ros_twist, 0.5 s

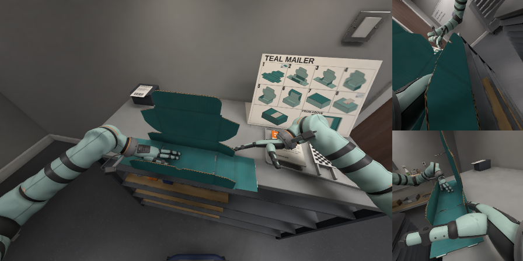R 428 -191 882, -70 45 -55, 63 75 -20, 81, tips 68 -22 80, 22 121 81, 3 129 85. L 472 144 818, 5 -14 -99, -18 97 -15, 25, tips 46 -88 62, 22 -121 81, 4 -129 85. Base. Head 0 31. Camera 209 -1 1268, 70 0 -71, 0 -100 0

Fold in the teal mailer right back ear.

right_twist: {linear: {x: -0.050, y: 0.032, z: -0.001}, angular: {x: 0.00, y: 0.00, z: 0.00}}
right_gripper: {position: 0.081}
right_thumb: {thumb_x: 0.000, thumb_y: 0.000, thumb_z: 0.000}
right_index: {index_x: 0.000, index_y: 0.000, index_z: 0.000}
right_middle: {middle_x: 0.000, middle_y: 0.000, middle_z: 0.000}
left_twist: {linear: {x: -0.001, y: -0.001, z: 0.000}, angular: {x: 0.00, y: 0.00, z: 0.00}}
left_gripper: {position: 0.009}
left_thumb: {thumb_x: 0.000, thumb_y: 0.000, thumb_z: 0.000}
left_index: {index_x: 0.000, index_y: 0.000, index_z: 0.000}
left_middle: {middle_x: 0.000, middle_y: 0.000, middle_z: 0.000}
cmd_vel: {linear: {x: 0.000, y: 0.000}, angular: {z: 0.000}}
head: {pan: 0.00, tilt: 0.00}
